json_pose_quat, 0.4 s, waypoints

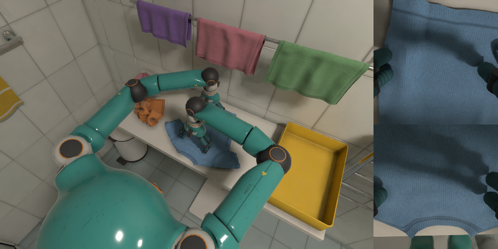R 447 21 889, 0 2 -100, 6 -100 -2, 104, tips 0 -61 146, 12 59 146, -12 60 147. L 647 62 888, 15 0 -99, 6 -100 0, 90, tips 0 54 146, 12 -53 147, -12 -54 147. Base. Camera 34 -258 1667, 48 37 -79, 58 -81 -2
{"right": {"position": [0.447, 0.021, 0.889], "rotation": [0.011, -1.000, -0.028, -0.001], "gripper": 0.104, "thumb": [0.000, -0.061, 0.146], "index": [0.012, 0.059, 0.146], "middle": [-0.012, 0.060, 0.147]}, "left": {"position": [0.647, 0.062, 0.888], "rotation": [0.000, 0.997, 0.028, 0.075], "gripper": 0.090, "thumb": [0.000, 0.054, 0.146], "index": [0.012, -0.053, 0.147], "middle": [-0.012, -0.054, 0.147]}, "base": [0.000, 0.000, 0.000]}

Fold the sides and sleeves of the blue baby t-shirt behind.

{"right": {"position": [0.449, 0.036, 0.930], "rotation": [0.025, -0.999, -0.029, -0.029], "gripper": 0.079, "thumb": [0.000, -0.052, 0.146], "index": [0.012, 0.043, 0.146], "middle": [-0.012, 0.045, 0.147]}, "left": {"position": [0.645, 0.076, 0.924], "rotation": [0.021, 0.987, 0.010, 0.157], "gripper": 0.068, "thumb": [0.000, 0.045, 0.146], "index": [0.012, -0.041, 0.147], "middle": [-0.012, -0.039, 0.147]}, "base": [0.000, -0.001, 0.000]}
